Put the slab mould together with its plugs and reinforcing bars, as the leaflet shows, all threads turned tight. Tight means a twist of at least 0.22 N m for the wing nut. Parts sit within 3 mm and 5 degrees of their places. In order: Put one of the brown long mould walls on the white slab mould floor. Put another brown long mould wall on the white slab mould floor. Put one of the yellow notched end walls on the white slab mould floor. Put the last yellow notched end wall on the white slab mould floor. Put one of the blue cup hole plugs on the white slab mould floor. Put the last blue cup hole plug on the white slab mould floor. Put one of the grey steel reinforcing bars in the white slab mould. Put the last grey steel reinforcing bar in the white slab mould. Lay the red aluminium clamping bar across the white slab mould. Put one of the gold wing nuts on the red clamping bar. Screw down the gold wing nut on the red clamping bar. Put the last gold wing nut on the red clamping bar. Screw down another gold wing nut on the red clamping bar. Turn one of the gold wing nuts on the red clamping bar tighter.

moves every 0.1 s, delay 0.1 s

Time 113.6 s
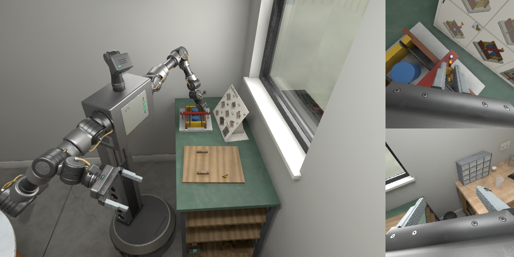C538 R448673378593532480479501402110e337688383 L525783666542587528556500417016e473667671

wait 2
L507500505
L515501509
L517501510
L514500509
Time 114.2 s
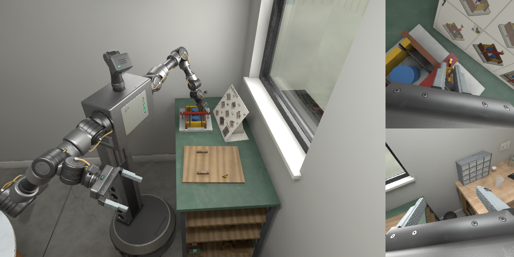C538 R448673378593531480479501402110e337688383 L528783668542587528556500417016e474668671

L508500506
L504501503
hold
L501502500
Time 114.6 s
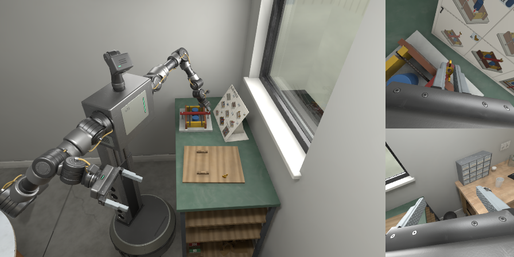C538 R448673378593532480479501402110e337688383 L532784671542587528556500417016e474669671

L500503500
L500504500
L500504501
L500503500
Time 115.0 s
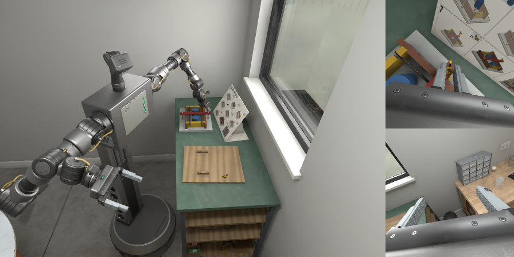C538 R448673378593532480479501402110e337688383 L532785671542586528556500417016e474671671

hold
hold
L500502500
L500504500500500501533
